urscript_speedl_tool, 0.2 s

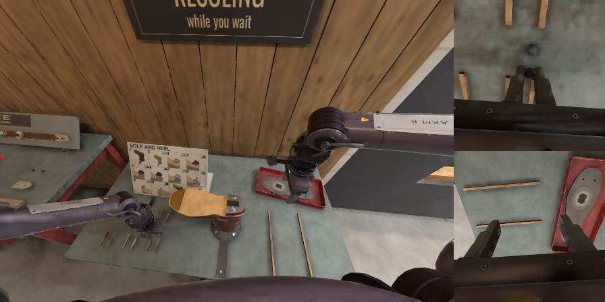R 218 491 267, 0 100 0, 10 0 99, 80. L -319 768 198, 0 100 0, 100 0 -9, 13. Base. Camera 800, 0 74 68, 100 0 0

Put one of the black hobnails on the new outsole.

speedl(in_tool([0.000, 0.000, 0.000, 0.00, 0.00, 0.00]), a=5) # right
rq_move(70) # right
speedl(in_tool([-0.002, -0.001, -0.047, 0.00, 0.00, 0.00]), a=5) # left
rq_move(255) # left
set_base([0.000, 0.000, 0.00])
